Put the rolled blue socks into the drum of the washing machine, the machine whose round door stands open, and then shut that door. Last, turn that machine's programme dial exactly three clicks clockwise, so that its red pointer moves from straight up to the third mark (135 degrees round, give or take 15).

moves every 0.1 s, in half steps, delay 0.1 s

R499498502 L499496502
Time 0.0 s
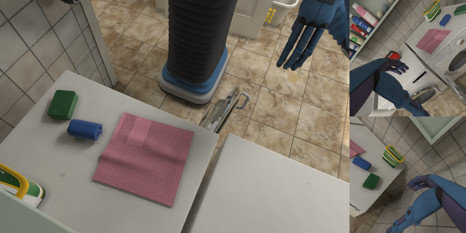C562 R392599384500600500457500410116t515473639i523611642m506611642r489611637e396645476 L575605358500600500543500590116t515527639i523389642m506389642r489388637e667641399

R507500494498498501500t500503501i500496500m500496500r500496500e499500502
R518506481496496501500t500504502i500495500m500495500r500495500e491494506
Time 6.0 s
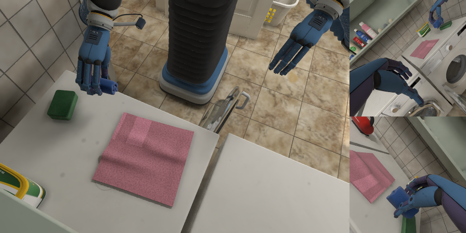C562 R451634349486594470481468407047t515510645i522573642m506572641r489572637e415667469 L579628362476596486559526576061t515501643i523424642m506424642r490423637e690660425

R558508601496504499500t500520501i499482497m500490499r500496500 L512550515489514513500t500493501i500511500m500510500r500511500
R558508601496504499500e501538527 L512550515489514513500t500490501i500511500m500510500r500510500
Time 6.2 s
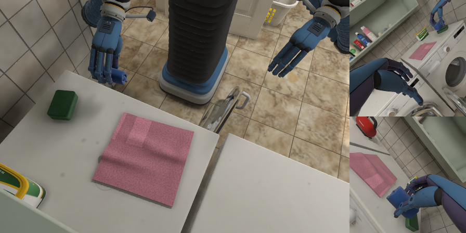C562 R458634359485593468480465409047t515510645i522572642m506572641r489572637e415672472 L580633364470594484562532572051t515497643i523431642m506431642r490431637e690670432

R556514595496506501500e503536526 L512550515489514513500t500489501i500510500m500510500r500510500
R554522587496506501500i499484495r500495499e509538525 L512552515490514515500t500489501i500505500m500505500r500505500
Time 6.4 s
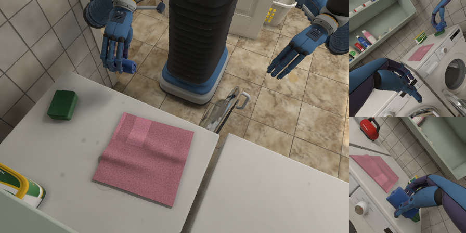C562 R463636370484593466478463410044t514511645i523570643m506570643r489571637e415677476 L582639365464592482563538567038t515491644i523438642m506438642r490437638e689679440

R550534574494504500500e512542528 L512550515490516515500t500489500i500505500m500505500r500505500
R541550560494504500500 L512552515489516513500t500489500
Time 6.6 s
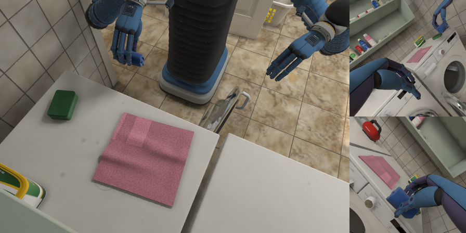C562 R469638378483592464476461411044t514511645i523570643m506570643r489570637e415680478 L583644366458589480565544562027t515484645i523442642m506442642r490441637e687689448

R530568542496504501500 L512550513489514513500t500497500i500501500m500501500
R521586525496504501500 L512550513490514515500t500492501i499506498m500504499
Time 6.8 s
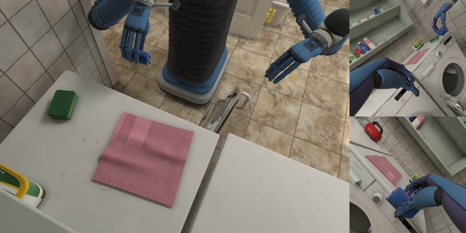C562 R473644384483591462475459412043t514511645i523569643m506569642r489569637e416686482 L584650368453586479566550556018t515477644i523444642m506444642r490443638e684697456

R518600512494504500500e510560560 L514550513490514515500t500498500i500501500m500501500
R514608505494506500500e508558562 L514552513489514513500t500496499
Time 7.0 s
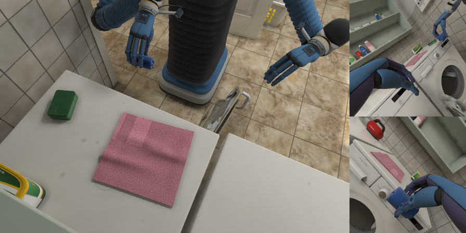C562 R475654385482590461474457414043t514511645i523569643m506569642r489569637e417692488 L585655369447582478565556551013t515474645i523447641m506446642r490444638e681704464

R509610502494504502500e509556564 L512554513489514513500t500498500i501500500m500500499
R506610500494504502500t502519500i499486496m500494498r501496499e511554565 L511554511490516515500t500499500i500498500m500499500
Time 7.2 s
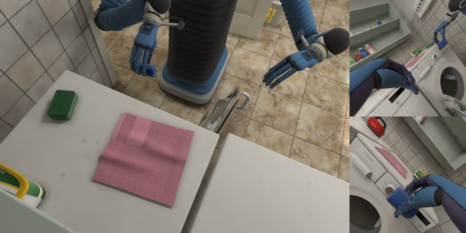C562 R476666385481589459472455415043t514511645i523569643m506569642r489569637e417698494 L586661370442578478565561545013t515473644i523446642m506445642r490444637e678710471

R506610500494504500500e513550565 L511552510490516515500t499499500i500499500
R510612497492504500500e516546562 L511550510490514515500
